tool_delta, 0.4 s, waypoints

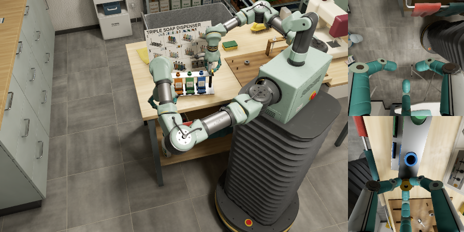R 169 1095 1346, 0 100 0, 32 0 95, 20, tips 0 -19 144, 16 7 144, -16 8 145. L -76 916 867, 0 100 0, 73 0 68, 44, tips 0 30 132, 26 -15 133, -26 -15 133. Base. Camera 1231, -3 74 67, 100 4 0

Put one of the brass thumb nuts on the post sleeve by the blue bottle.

R500500501500500624496t500524486i465483472m534481472 L500500500500500500499t500500500i500500500m500500500 B500500500
